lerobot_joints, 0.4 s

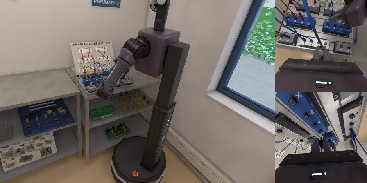R joints 19 36 -30 113 -65 -41 67, 478 -78 948, 41 41 -82, -71 70 0, 13. L joints 15 31 -61 133 -28 -90 81, 343 1 974, 55 -14 -82, -26 -97 0, 11. Torso joints 815. Base. Camera -458 1032 1612, 43 -75 -51, -82 -56 14
{"right_j1.pos": 18.7, "right_j2.pos": 36.4, "right_j3.pos": -30.4, "right_j4.pos": 113.0, "right_j5.pos": -65.3, "right_j6.pos": -41.3, "right_j7.pos": 67.1, "right_grip.pos": 11, "left_j1.pos": 14.7, "left_j2.pos": 31.2, "left_j3.pos": -61.4, "left_j4.pos": 133.5, "left_j5.pos": -28.2, "left_j6.pos": -89.8, "left_j7.pos": 81.5, "left_grip.pos": 10, "t1.pos": 814.7, "forward.pos": 0.0, "left.pos": 0.0, "turn_left.pos": 0.0}

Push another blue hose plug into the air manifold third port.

{"right_j1.pos": 18.4, "right_j2.pos": 36.3, "right_j3.pos": -30.6, "right_j4.pos": 112.7, "right_j5.pos": -64.5, "right_j6.pos": -41.4, "right_j7.pos": 66.3, "right_grip.pos": 0, "left_j1.pos": 14.8, "left_j2.pos": 31.2, "left_j3.pos": -61.6, "left_j4.pos": 133.4, "left_j5.pos": -28.2, "left_j6.pos": -89.8, "left_j7.pos": 81.6, "left_grip.pos": 0, "t1.pos": 814.7, "forward.pos": 0.0, "left.pos": 0.0, "turn_left.pos": 0.0}
